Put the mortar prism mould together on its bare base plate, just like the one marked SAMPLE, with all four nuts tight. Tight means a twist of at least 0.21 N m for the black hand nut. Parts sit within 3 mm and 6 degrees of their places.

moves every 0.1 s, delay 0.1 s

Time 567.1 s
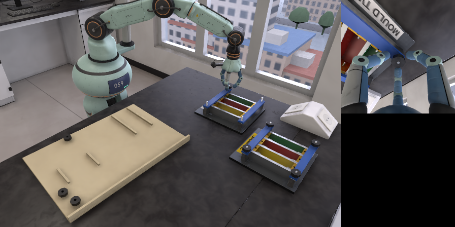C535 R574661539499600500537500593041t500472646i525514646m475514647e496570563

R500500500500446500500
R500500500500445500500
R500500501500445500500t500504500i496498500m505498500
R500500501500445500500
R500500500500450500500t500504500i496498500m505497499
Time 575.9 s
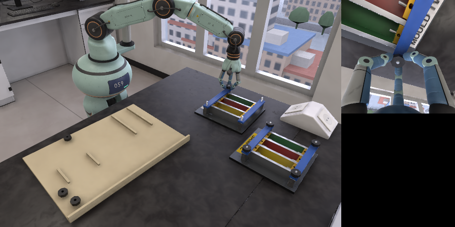C535 R574661540499600500443499582026t500479647i519510646m483511647e496570563

R499500500500555500500t500511495i487494494m512490493
R500500500500555500500
R500499500500555500500i488493494m513490493
R500499500500555501500
R500500500500555501500
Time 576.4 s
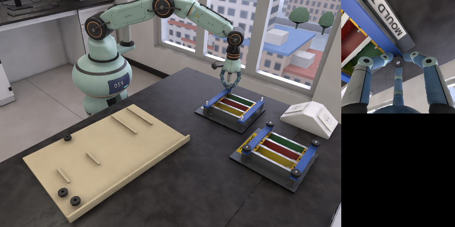C535 R574661540500600500542500591025t500480646i518511646m482511647e496570563

R499500500500554500500
R499499500500555500500
R499499500500556500500
R499500500500555500500
R499500500500554500500m512488493
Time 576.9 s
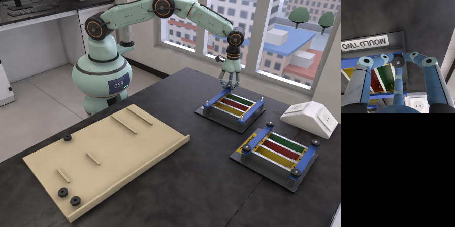C535 R574661540499600500600501509025t500480646i518511646m483511647e496570563

R499499500500555500500
R499499500500555500500
R499500500500554500500
R499500500500555500500
R499499500500555500500
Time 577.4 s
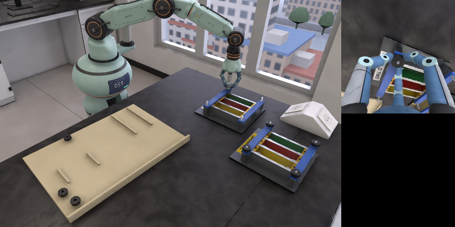C535 R574662539499600500558500419025t500480646i518511646m483511647e496570563

R499499500500555500500
R499500500500555500500
R499500500500555500500
R499499500500556500500
R499499501500556500500
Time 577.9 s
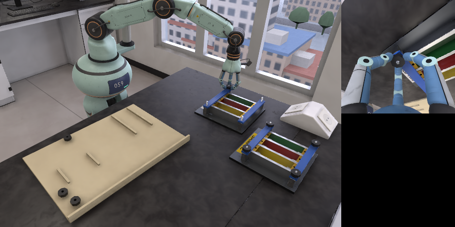C535 R574662539499600500460500408025t500479646i518510646m483510646e496570563

R500500501500556500500m511488493
R500500500500555500500
R500499500500554500500
R500499500500551500500t500509497i491495496m508492496
R500500500500532500500t500503499i497498499m503497499
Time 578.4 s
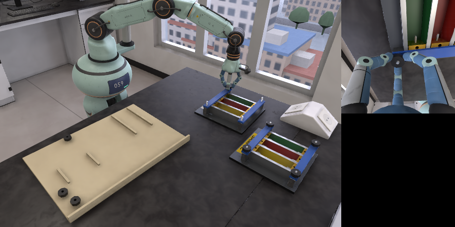C535 R574662539499600501401499489025t500479646i518510646m482510646e496571563

Rt500499500i501501500m499501500
Rt500497500i503502500m498502500
Rt500495500i504503500m496502500
Rt500494499i505503500m494503499
Rt500496500
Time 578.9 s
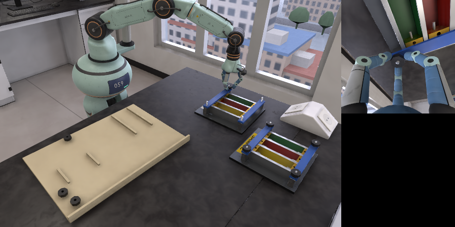C535 R574662539499600501400499507034t500475647i521512646m479512647e496570563

Ri502501500m497501500
hold
hold
R500500500500477500500
R500500500500454500500
R500500501500446500500
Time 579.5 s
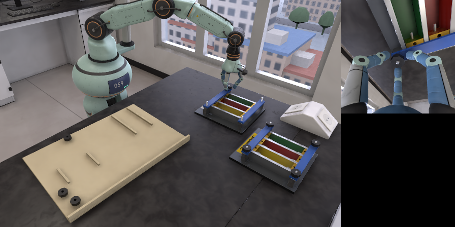C535 R574662539499600501400499494041t500472647i524514646m475514647e496571563

R500500501500446500500
R500499500500445500500
R500500500500444500500
R500500500500445499500
R500500500500445500500
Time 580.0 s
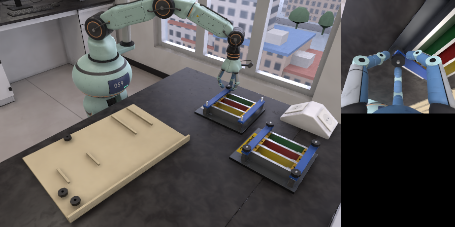C535 R574662540499600500455499411041t500472647i524514646m475514647e496570563

R500499499500445500500
R500501500501446500500
R500500500501446500500
R500500500500446500500
R500500500500445500500
